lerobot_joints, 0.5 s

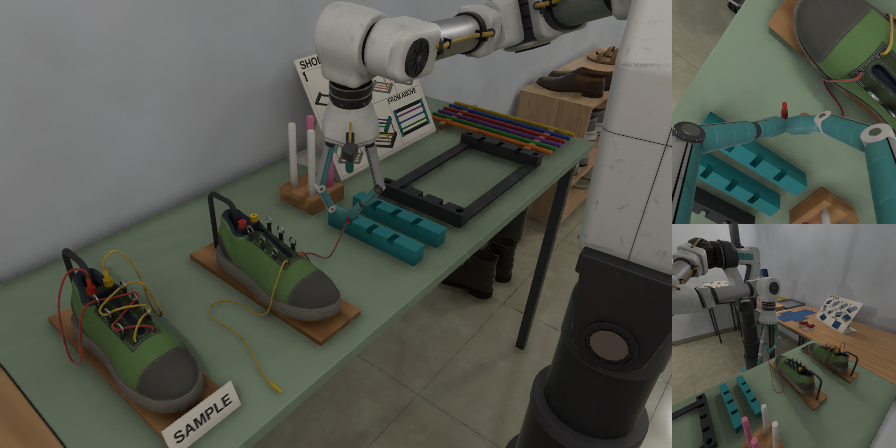R joints 63 42 -85 133 62 -101 83, 423 -121 961, 8 -12 -99, 99 10 6, 70, tips 0 -4 199, 4 4 198, -99 57 192. Torso joints 480. Camera -10 487 1419, 51 -67 -54, -80 -61 1
{"j1.pos": 63.2, "j2.pos": 41.9, "j3.pos": -84.6, "j4.pos": 132.7, "j5.pos": 61.9, "j6.pos": -101.0, "j7.pos": 82.7, "grip.pos": 40, "thumb_x.pos": 0.0, "thumb_y.pos": -3.6, "thumb_z.pos": 198.7, "index_x.pos": 4.3, "index_y.pos": 4.0, "index_z.pos": 198.4, "middle_x.pos": -98.9, "middle_y.pos": 57.2, "middle_z.pos": 192.1, "t1.pos": 480.0}

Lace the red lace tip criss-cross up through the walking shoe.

{"j1.pos": 69.8, "j2.pos": 35.0, "j3.pos": -88.1, "j4.pos": 127.1, "j5.pos": 68.8, "j6.pos": -103.6, "j7.pos": 106.0, "grip.pos": 38, "thumb_x.pos": 0.0, "thumb_y.pos": 1.4, "thumb_z.pos": 197.8, "index_x.pos": -1.7, "index_y.pos": -3.3, "index_z.pos": 195.3, "middle_x.pos": -98.8, "middle_y.pos": 57.3, "middle_z.pos": 192.2, "t1.pos": 480.2}
